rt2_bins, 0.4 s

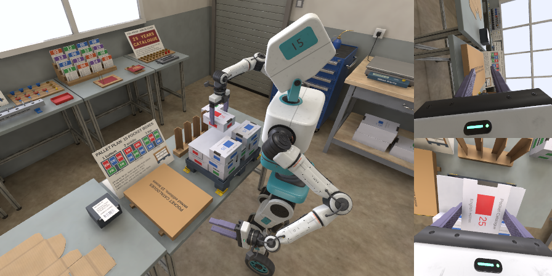R 444 -42 324, 0 -1 -100, -21 -98 1, 111. L 200 491 155, 98 6 -18, 18 1 98, 46. Base. Camera -49 999 1122, 37 -68 -64, -88 -48 0

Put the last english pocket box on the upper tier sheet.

0 127 136 84 128 128 128 55 128 128 128 128 128 128 164 128 128 128
